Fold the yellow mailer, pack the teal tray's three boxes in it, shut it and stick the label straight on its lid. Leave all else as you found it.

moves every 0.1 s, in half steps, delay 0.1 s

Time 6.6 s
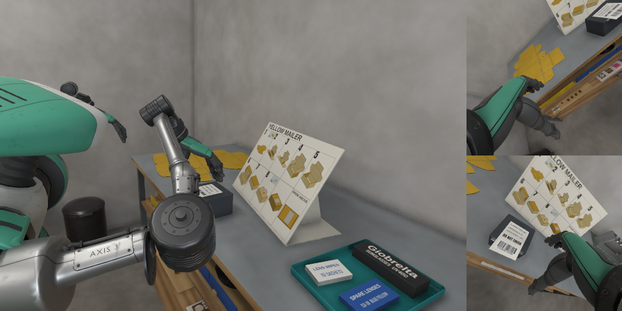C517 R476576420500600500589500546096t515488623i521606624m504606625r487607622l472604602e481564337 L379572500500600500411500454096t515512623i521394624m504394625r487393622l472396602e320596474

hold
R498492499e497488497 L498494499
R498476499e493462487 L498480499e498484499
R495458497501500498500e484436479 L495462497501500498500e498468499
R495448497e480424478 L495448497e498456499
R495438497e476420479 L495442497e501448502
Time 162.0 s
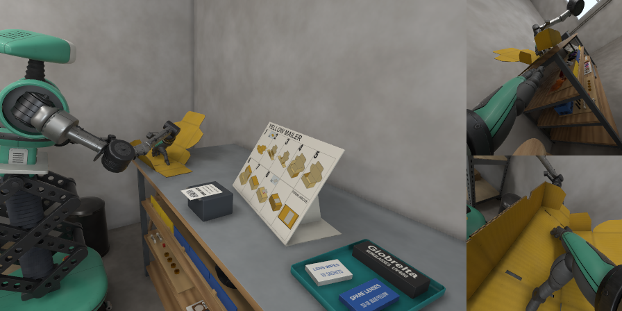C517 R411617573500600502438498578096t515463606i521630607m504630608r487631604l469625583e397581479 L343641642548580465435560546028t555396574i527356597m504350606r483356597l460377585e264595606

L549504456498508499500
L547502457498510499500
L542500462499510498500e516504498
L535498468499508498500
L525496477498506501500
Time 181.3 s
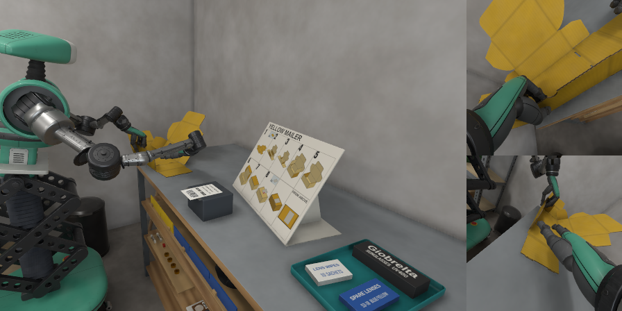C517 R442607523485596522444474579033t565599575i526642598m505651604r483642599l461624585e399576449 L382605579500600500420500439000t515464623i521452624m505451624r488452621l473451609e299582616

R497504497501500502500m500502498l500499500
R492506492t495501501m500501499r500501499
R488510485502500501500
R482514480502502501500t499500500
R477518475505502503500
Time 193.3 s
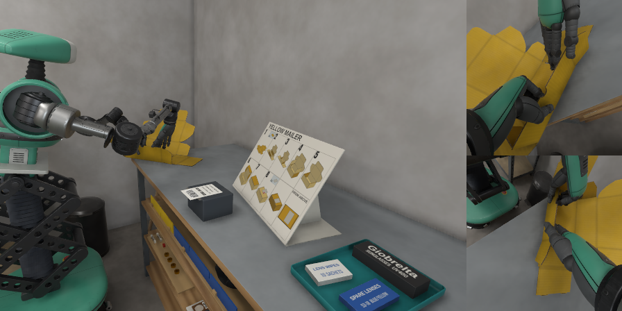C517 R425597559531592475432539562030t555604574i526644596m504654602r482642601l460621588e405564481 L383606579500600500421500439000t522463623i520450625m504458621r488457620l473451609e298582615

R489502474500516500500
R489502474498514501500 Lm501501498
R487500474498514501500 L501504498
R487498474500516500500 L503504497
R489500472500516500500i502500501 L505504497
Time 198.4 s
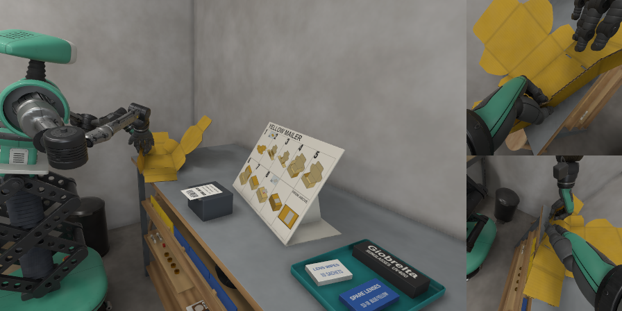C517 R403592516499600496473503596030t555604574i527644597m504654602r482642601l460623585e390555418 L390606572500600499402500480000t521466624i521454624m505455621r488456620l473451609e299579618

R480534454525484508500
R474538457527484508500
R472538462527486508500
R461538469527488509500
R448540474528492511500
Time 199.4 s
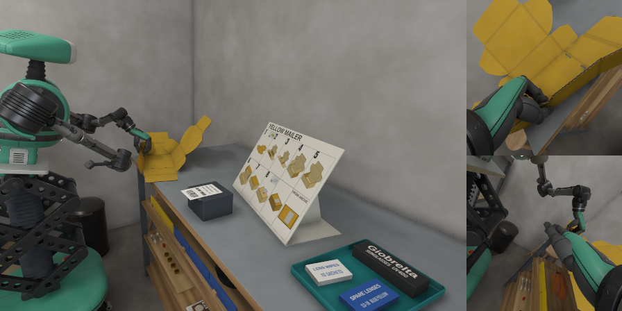C517 R384613504482591538463458583030t555604574i527644597m504654602r482642601l460623585e377529407 L389606572500600499402500480000t521466624i521454624m505455621r488456620l473451609e299579618

R497534503500506500500
R499518502
R500506500
hold
hold
L500504500
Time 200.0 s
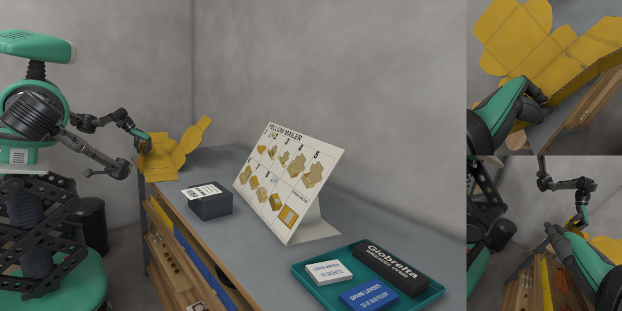C517 R383620505484591539467458584030t555604574i527644597m504654602r482643601l460623585e379534407 L389606572500600499402500480000t522466624i521454624m505455621r488457620l473451609e299579618

L501510502501498502500
L502512501502496501500
R500500500500502500500 L502514501502494501500
L505516503501494502500
L505516503501494502500
L505516503t506467484i498517490m500507496r500502499
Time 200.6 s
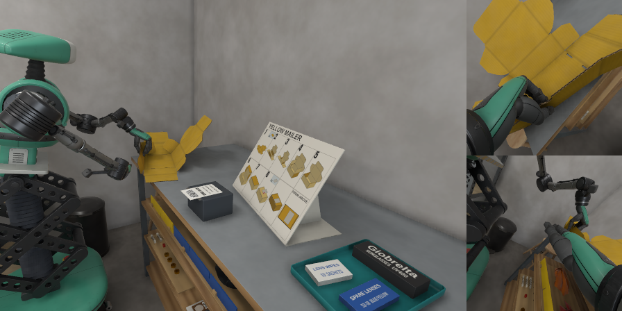C517 R383620505484591539468458585030t555604574i526644597m504654602r482643601l460623585e379534407 L390606572500600500403500477000t522467624i520455623m505456620r488457620l473451609e299579617

L505516503500496500500
L503516503500496500500
L502516501
Lt499463482i498515492m500502500r501501499
hold
hold
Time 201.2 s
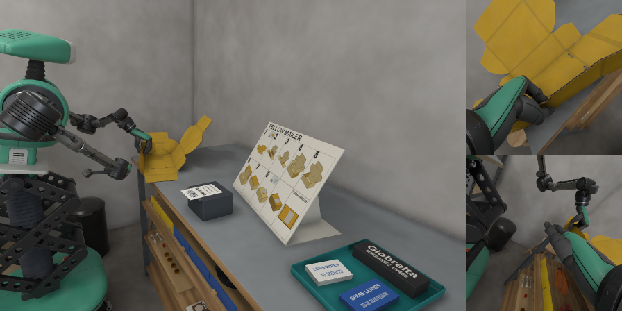C517 R383620505484591539468458585030t555604574i527644597m504654602r482643601l460623585e379534407 L390607572500600500403500476000t522467624i521456623m505456620r488457620l473451609e300580617

hold
hold
L503516503501498502500
hold
R507500504
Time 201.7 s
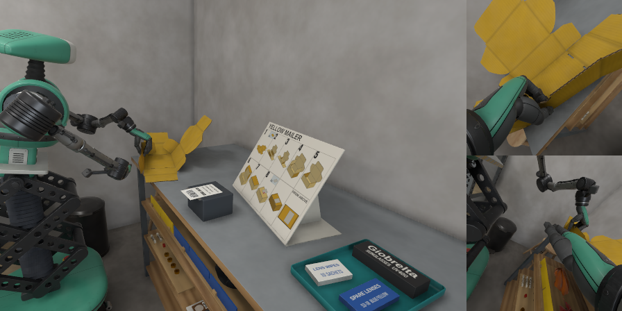C517 R383620505484591539467458585030t555604574i527644597m504654602r482643600l460623585e379534407 L390606572500600500403500476000t520466624i521455624m505455622r488456620l473451609e300580616

R512500505500502500500
R512502507
R512502507498502501500
R512502507498502501500
R514502505
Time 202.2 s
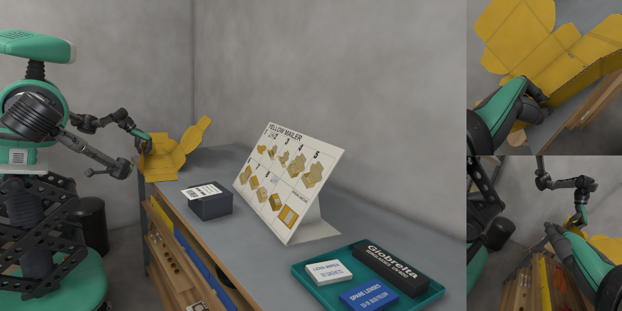C517 R385620506485591539468458585030t555604574i527644597m504654602r482643600l460623585e380535408 L390606572500600500403500476000t520466624i521455624m505455622r488456620l473451609e300580616

R514500505500504500500
R514500505
R512500507500504500500
R512500507
R512500505498502501500
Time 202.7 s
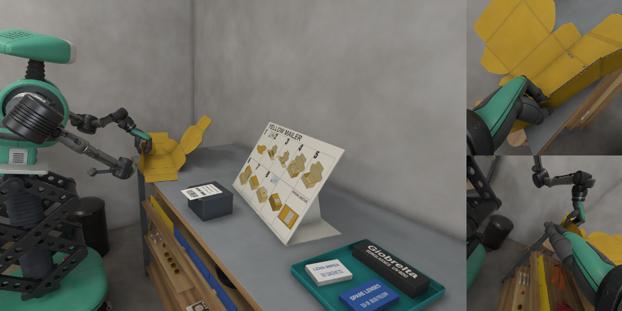C517 R388621507486591539471458586030t555604574i527644597m504654602r482643600l460623585e380536408 L390606572500600500403500476000t520466624i521455624m505455622r488456620l473451609e300580616

R512502505498502501500
R512502505
R514500507500502500500
R514500507499504498500
R514500505
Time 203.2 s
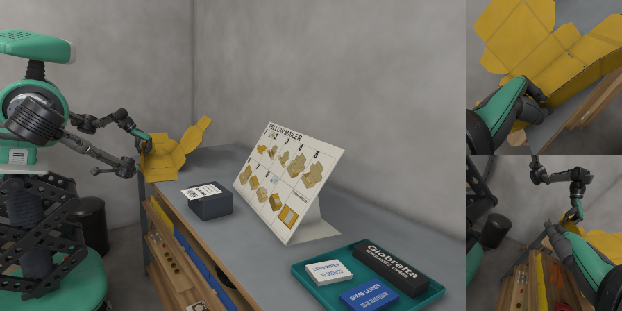C517 R390621508487591539472459587030t555604574i527644597m504654602r482643600l460623585e381537408 L390606572500600500403500476000t520466624i521455624m505455622r488456620l473451609e300580616

R512500505498502501500r500503497
R514500507
R512500507498502501500
R512500507r500501498
R512500507500502500500r500500499
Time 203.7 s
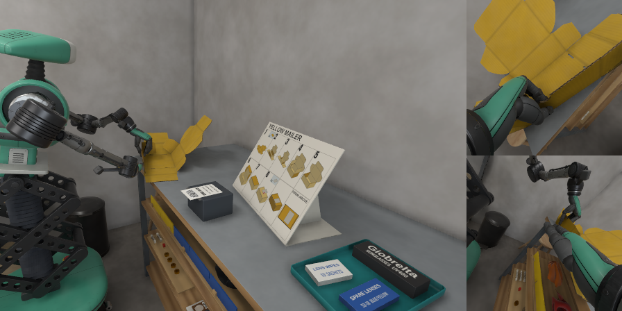C517 R393620509488592538473460588030t555604574i526644597m504654602r482645598l460623585e381538409 L390606572500600500403500476000t520466624i521455624m505455622r488456620l473451609e300580616

R514500507500502500500r500499500
R514498507498502501500
R512498507498502501500 L501516502
R512498505
R512500505500502500500
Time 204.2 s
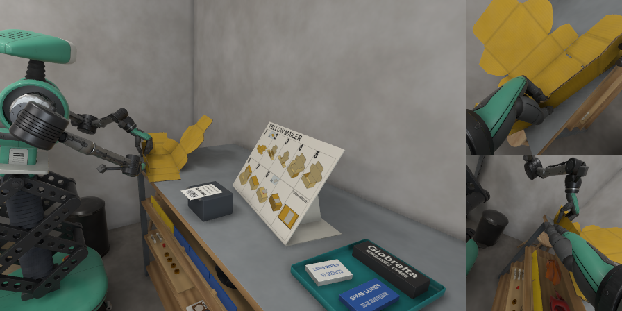C517 R396620511489592538475461588030t555604574i527644597m504654602r482644597l460623585e382540409 L391606572500600500403500475000t520465624i521454624m505454622r488456620l473451609e301580616

R514498505
R513498503498502501500
R515498500 L499518502
R513498501
R513498503l498501500
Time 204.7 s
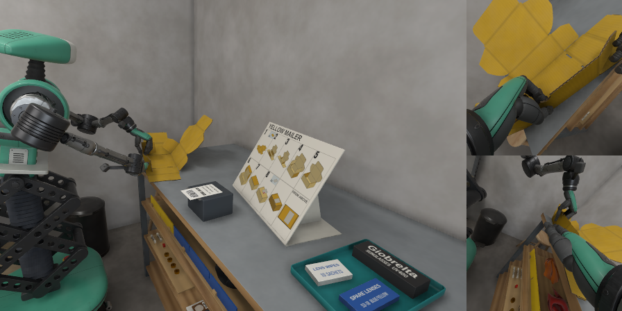C517 R399619511489592537476461589030t555604574i527644597m504654602r482644597l461623585e382541409 L391606572500600500403500475000t520465624i521454624m505454622r488456620l473451609e300580616

R513498503 Lt500466482i498518490m500504497r500501499
R515498502
R515500502l498501498
R513500501498500499500
R513498501
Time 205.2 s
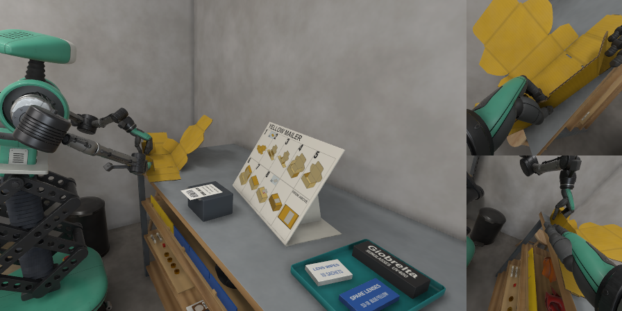C517 R402619512489592537476461589030t555604574i526644597m504654602r482644597l460623585e383542410 L391607572500600500403500475000t520465623i520453624m505454621r488455620l473451609e300580616

R513498503l499500500
R513500503
R515500502r500501500l500499501
R515498502r498501500l501499501
R513498503r497500501
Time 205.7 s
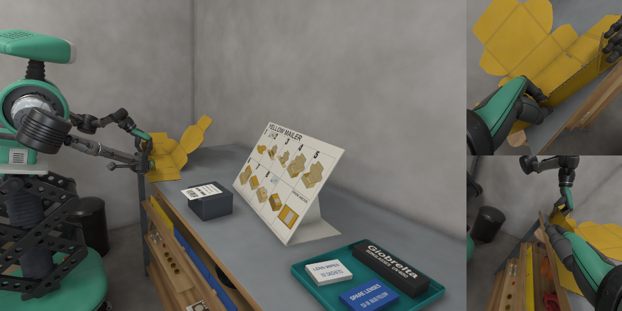C517 R405619512490593536475462589030t555604574i526644597m504654602r485644598l459623584e383543410 L391607572500600500403500475000t520465623i520453624m505454621r488455620l473451609e300580616

R513498503r497500499
R514500505498500501500r497499501
R512500507498498501500r496500499
R512500507r496502497
R512498507498498501500r497503495
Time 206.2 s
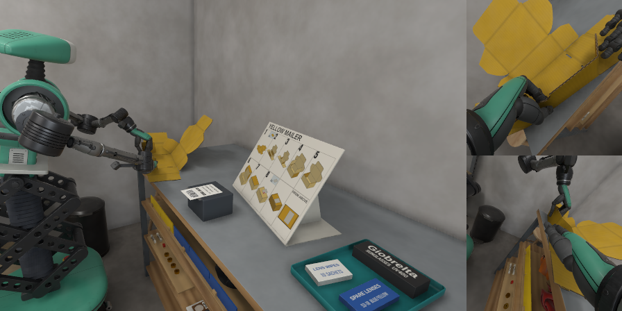C517 R408618512490593536475463589030t555604574i527644597m504654602r483642601l460623585e384545411 L391607572500600500403500475000t520465623i520453624m505454621r488455620l473451609e300580616

R510498508
R510500508498498501500r498504494
R510500508r498504493
R513500509500498500500r498504493 Lt500467484m499505499
R513500509500498500500m499500499r499504493
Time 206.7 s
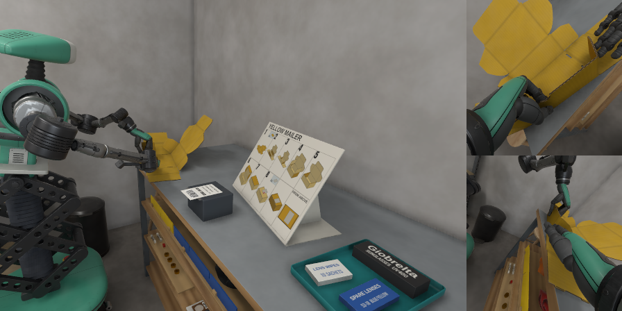C517 R411618514489593535473463589030t555604574i527644597m505654602r481643600l460623585e385548413 L391607572500600500403500475000t520465623i520453624m505454621r488455620l473451609e300580616

R513500509498498501500r501501497
R512500507498498501500m497501499r502500499
R512500507m497500500r502500500
R511500510498498501500r501500500
R511500510m497501499r500500499
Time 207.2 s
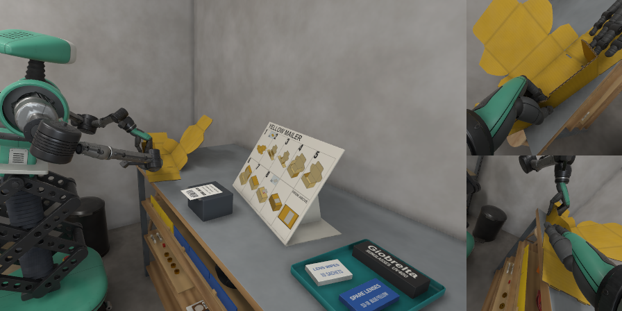C517 R413617515488593534471464588030t555604574i527644597m506653602r483642601l460623585e387551414 L391607572500600500403500475000t520465623i520454624m504454622r488455620l473451609e300580616

R513500509498498501500m497501499
R510500508r500500499
Rm498501499r499505494
hold
Rm499501499
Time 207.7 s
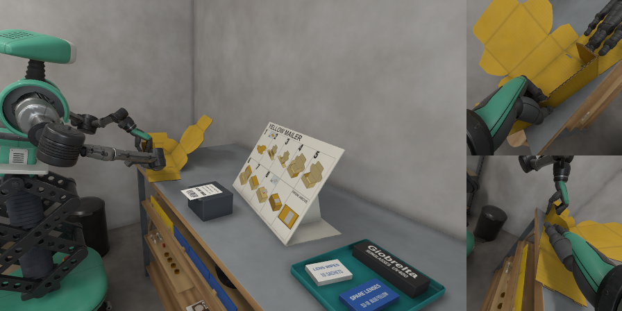C517 R415617517488593534469464588030t555604574i527644597m503653602r483639605l460623585e388553416 L391607572500600500403500475000t520465623i520454624m504454622r488455620l473451609e300580616

Rr500504495 Lt499467483i498519489m501505496
Rm500501499
hold
R503502503m500501498
R503502503500500500500m501502497
Rm500501498
Rm500501499
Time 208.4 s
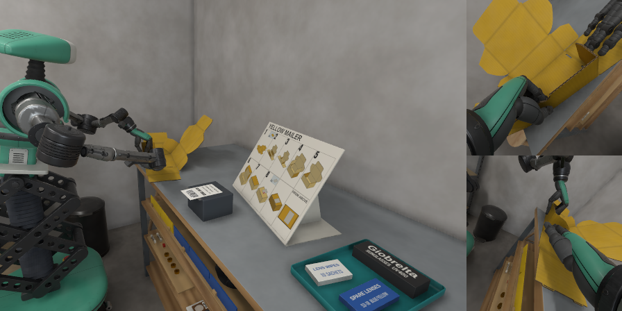C517 R416617517488593534469464588030t555604574i527644597m504654601r483642602l460623585e388554416 L391607572500600500403500475000t520465623i521454624m503454621r488455620l473451609e300580616

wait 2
R504498509500496500500
R509498518498490501500
R512496524498488501500m501500500
R514498521498488499500
R514496521498488499500 Lm502506497r500501500
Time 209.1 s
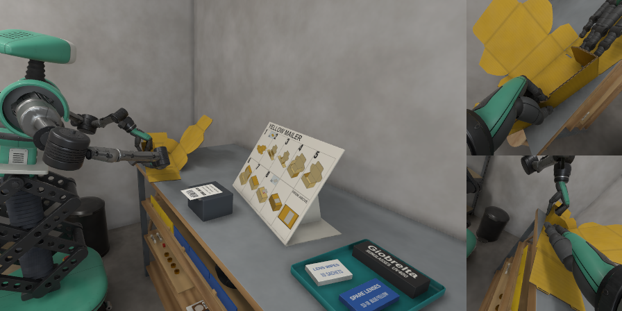C517 R417617520486593533464465586030t555604574i527644597m505654602r483642602l460623585e390557419 L391607572500600500403500475000t520465623i521454624m503454621r488455620l473451609e300580616

R512496522498488499500m499500500
R509498529496488501500
R507498533493488504500m498501499 Lt499467484m499504498
R506498538493488506500
R506498538493488506500
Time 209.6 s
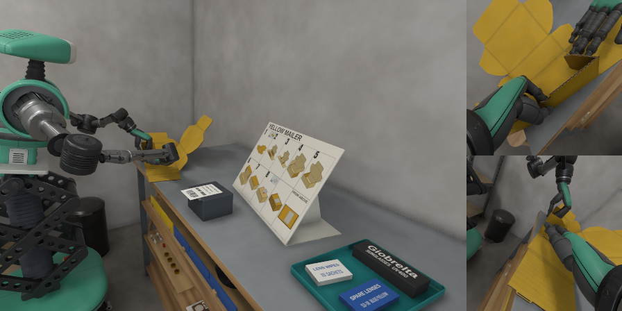C517 R419616526482594528455467583030t555604574i526644597m505653602r483642602l460623585e395563428 L391607572500600500403500475000t520465623i521454624m506454622r488455620l473451609e300580616

R508498537493488506500
R508498537491488504500i500501499 Lm500505497
R499500529493488504500m501500500
R491502521494488502500i501500500
R487502514494488502500i501498501
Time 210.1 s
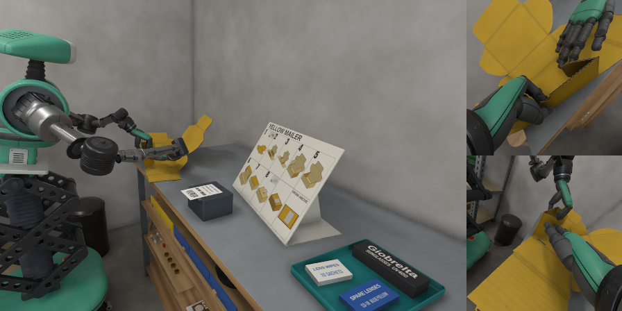C517 R420615535475595520448469579031t555604574i526644596m504654601r483642602l460623585e400568441 L391607572500600500403500475000t520465623i521454624m505454622r488455620l473451609e300580616

R487500514494488502500
R486500516494488502500i501500499
R487502514494488502500i500500499
R492502510i500501499
Ri500501499
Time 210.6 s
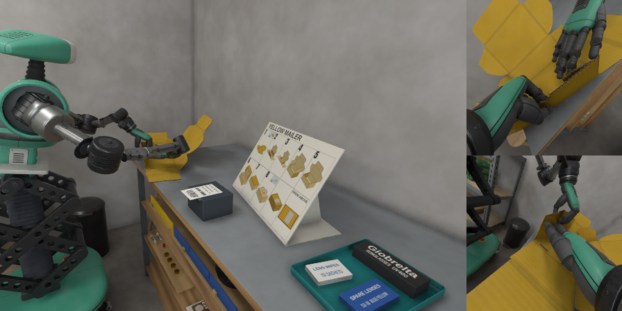C517 R416615538471595513440472575030t555604574i527643597m505654601r483642602l460623585e402569448 L391607572500600500403500475000t520465623i521454624m505454622r488455620l473451609e300580616

Ri501502498
Ri501501499
Ri501501500
hold
Ri501499501
R504500493
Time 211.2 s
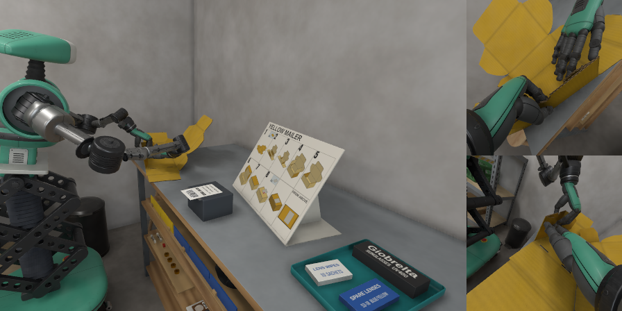C517 R415615538471595512439472574031t555604574i527645596m505654601r483642601l460623585e402569448 L391607572500600500403500475000t520465623i521454624m505454622r488455620l473451609e300580616

R509500485499502498500
R516498475501506498500
R522496465501508498500
R532496455503510497500i501500501e491480459
R538496449503512495500
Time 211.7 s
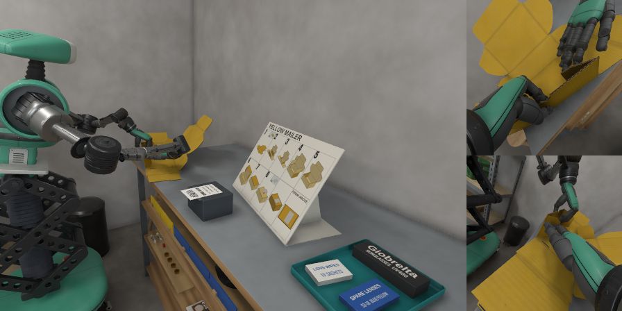C517 R419615532474595514442473577030t555604574i527643597m505654601r483642601l460623585e401568444 L391607572500600500403500475000t520465623i521454624m505454622r488455620l473451609e300580616

R544498447503514495500
R545500449503514495500i499500500
R547502451505512495500
R550502452503510495500
R554502455501510496500i500500499
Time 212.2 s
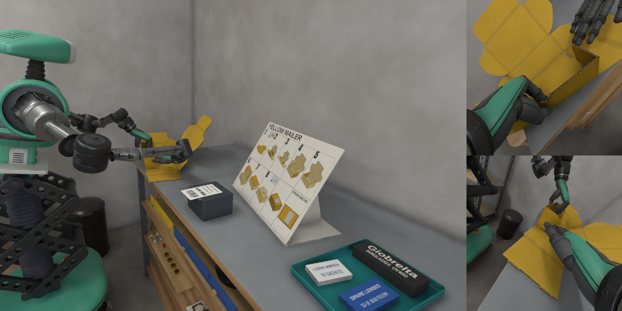C517 R431614519480596521450472582030t555604574i527643598m505654601r483642601l460623585e398564434 L391607572500600500403500475000t520465623i521454624m505454622r488455620l473451609e300580616

R556504461503510495500
R560506470502510493500i500500499 Li498520489r501502499
R562506478502510493500i500499500
R566506491502510491500i500503496
R569510503500508492500e520502538
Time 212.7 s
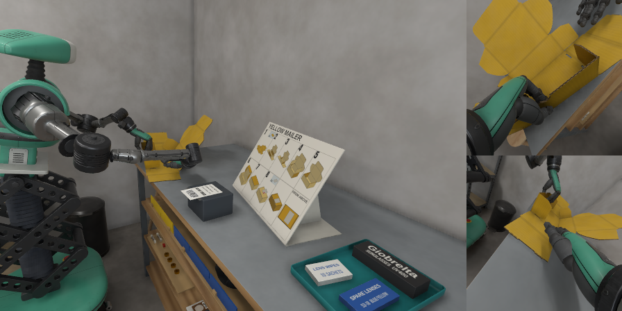C517 R446615510487596525456472585028t555604574i526639602m505654601r483642601l460623585e398563434 L391607572500600500403500475000t520465623i520454624m505454622r488455620l473451609e300580616

R568512513499506490500
R565512520499506490500
R555510529499506490500 Lt501465482i499517491m499504498r500501499
R542512541500504492500i500499500
R522510546i501503496
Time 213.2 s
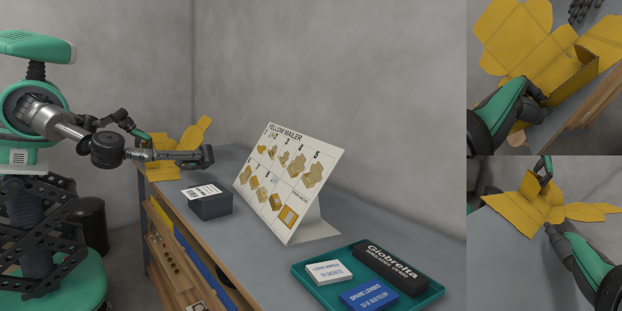C517 R462618515496597526459475588029t555604574i526641600m505654601r483642601l460623585e404565447 L391607572500600500403500475000t520465623i520454624m504454622r488455620l473451609e301580617

R504508548
R496504540
R495502530
R498502515i500499500
R500502506i500503497
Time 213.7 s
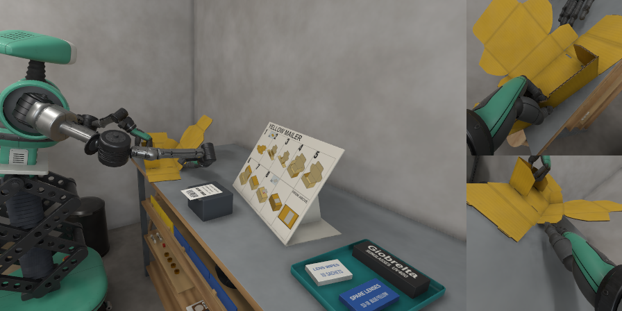C517 R463619525497597526459476588029t555604574i527641600m505654601r483642601l460623585e405566455 L391607572500600500403500475000t520465623i520453624m504454622r488455620l473451609e301580616

hold
hold
R496500501i500500499
R492500500499498502500i500500499 Lt500466483m501505498
R489498499497496503500i500500499
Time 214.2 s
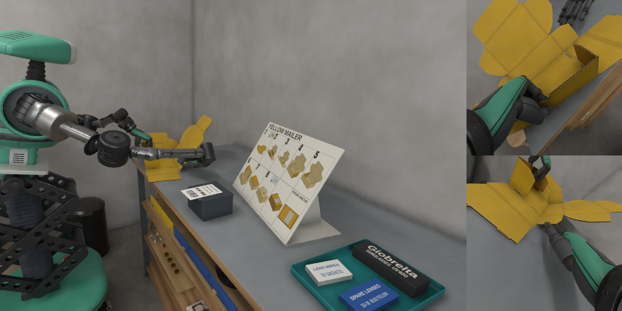C517 R462619525497597526459476588029t555604574i526641600m505654601r483642601l460623585e405566455 L391607572500600500403500475000t520465623i520453624m504454622r488455620l473451609e301580616

R489498499499496502500i500503496
R487498499499496502500
R485498500499498504500
R482494501498498509500
R477490500497500511500i501504495
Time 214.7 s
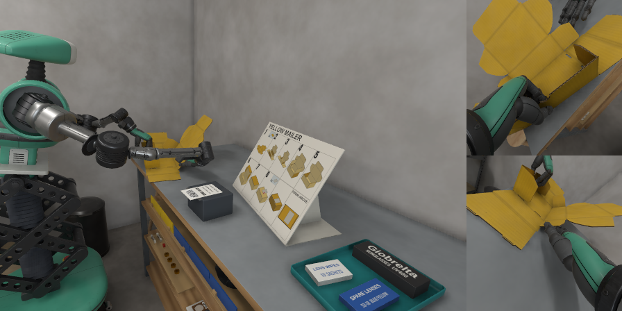C517 R458618524494597524457476587029t555604574i526640601m505654601r483642601l460623585e405566452 L391607572500600500403500475000t519465623i520453624m504454622r488455620l473451609e301580616

R475490500495502514500i502504494
R475492498495502514500i502504493e498492486
R475490498495500514500i502504493 Lm501506497r500501500
R475488498497502511500i502504493
R469490500497506513500i502504493
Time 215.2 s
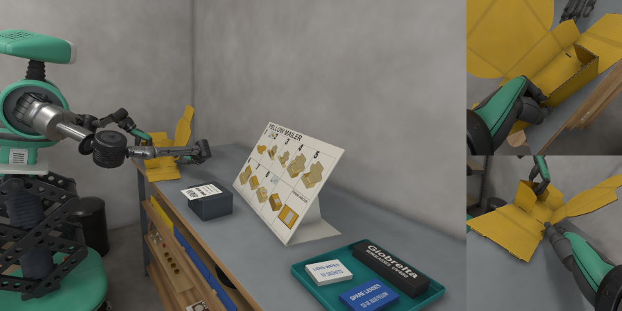C517 R452615524484597520461475588029t555604574i526641600m505654601r483642601l460623585e404565449 L391607572500600500403500475000t519465623i520453624m504454622r488455620l473451609e300580616

R464490497496508516500i502504492
R462490496496510517500
R461490494496510516500i502500496
R461490494496510516500i503504492
R460490496496510516500i503502497
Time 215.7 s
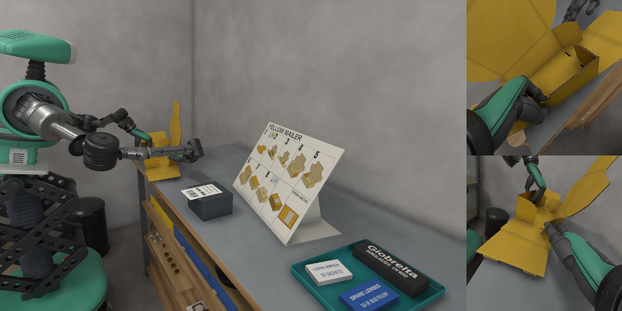C517 R441612522472594518472474593030t555604574i526643594m505654601r483642601l460623585e401564441 L391607572500600500403500475000t519465623i520454624m505454622r488455620l473451609e300580616

R466492505496512517500
R474494513498514517500i503501501
R476494519498516515500i502500501
R476494521496516516500i501500502
R475494523496516516500i499499503m501501499 L499516502
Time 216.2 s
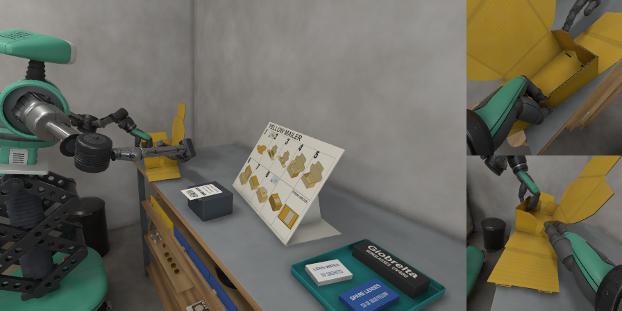C517 R433610524462590520489474596030t555604574i529645592m504652603r483642601l460623585e399563434 L391607572500600500403500475000t519465623i520453624m505454622r488455620l473451609e300580616

R476496521498514515500i498499502
R485498514498508509500i498498503
Rm501501498
R501502502500500500500m501501498r500499500 L499518502
hold
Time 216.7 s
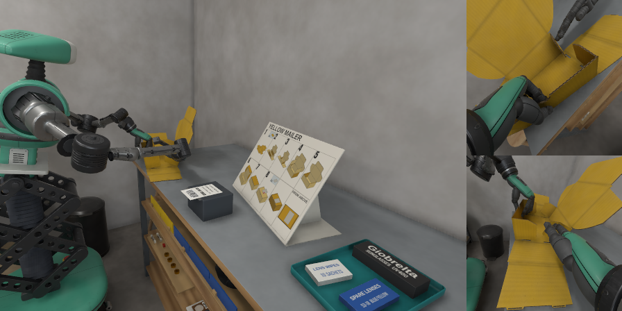C517 R428609527456587522499475597030t555604574i527644596m504653602r483642601l460623585e398563433 L391607572500600500403500475000t519465623i520453624m505454622r488455620l473451609e301580616

R499500502m501501499
R488496511497504503500m501500500r499505494
R474494521495510503500
R466492529493512504500e497484488
R466492529493512504500m501500500
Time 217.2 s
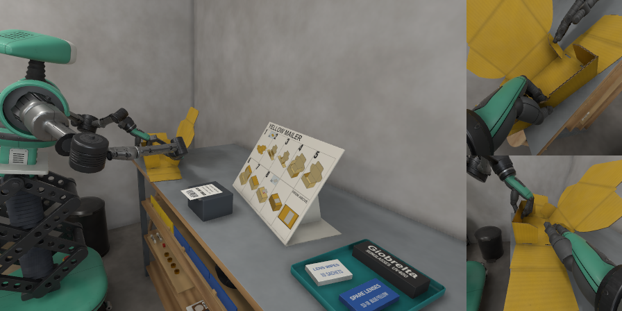C517 R425608530455587522504477597030t555604574i527643596m504653602r483641602l460623585e397563431 L391607572500600500403500475000t519465623i520453624m505454622r488455620l473451609e300580616

R466492529495512505500m501500501
R468496527495514505500 Lt499466483m500506496
R479498524492512502500
R493500522491512498500m499501499
R500502523491512498500m499500499r500503495 Lm502507495
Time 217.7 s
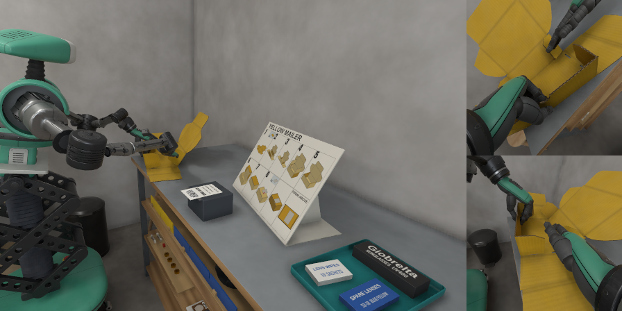C517 R417606536455587522516484597030t555604574i527643596m506653603r482642602l460623585e397560430 L391607572500600500403500475000t519465623i520453624m503454622r488455620l473451609e300580616

R500504523491512498500r500504495
R500504523489510499500r500504494
R499504521491510498500 Lm500506497
R501502518491510498500r499503494
R501502518491510498500r499503494
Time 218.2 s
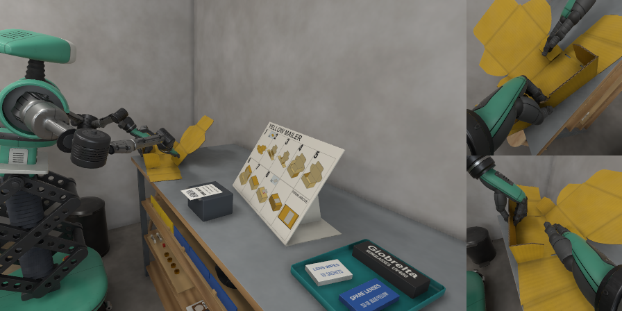C517 R417607541459589520525490596030t555604574i527643596m505653602r483643600l460623585e399560432 L391607572500600500403500475000t519465623i520453624m505454622r488455620l473451609e300580616

R503504518489508499500r499503494
R502506516490508501500r499503494 Lm501507495
R504504515490508501500r500503494
R502504514492508500500r499503493
R501502510496506499500r499504492 Lm500506497
